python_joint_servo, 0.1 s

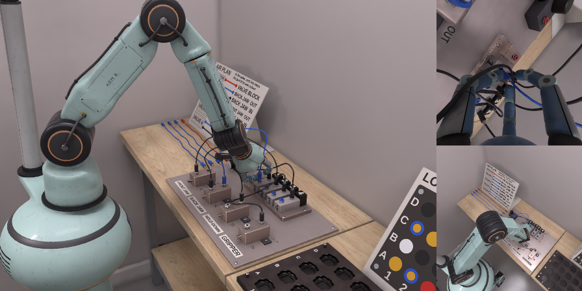R joints 27 33 123 107 32 -135, 512 -131 86, 62 23 -75, 77 4 64, 25, tips 0 -21 146, 18 10 146, -18 10 146. Torso joints 318. Camera -279 -1015 755, 53 73 -44, 81 -59 -2
arm.servo_j([0.474, 0.572, 2.143, 1.872, 0.560, -2.359])
arm.gripper.move(0.025)
arm.move_thumb(0.000, -0.021, 0.146)
arm.move_index(0.018, 0.010, 0.146)
arm.move_middle(-0.018, 0.010, 0.146)
torso.move(0.318)

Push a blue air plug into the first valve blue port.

arm.servo_j([0.446, 0.555, 2.123, 1.780, 0.477, -2.205])
arm.move_thumb(0.000, -0.020, 0.146)
arm.move_middle(-0.018, 0.010, 0.147)
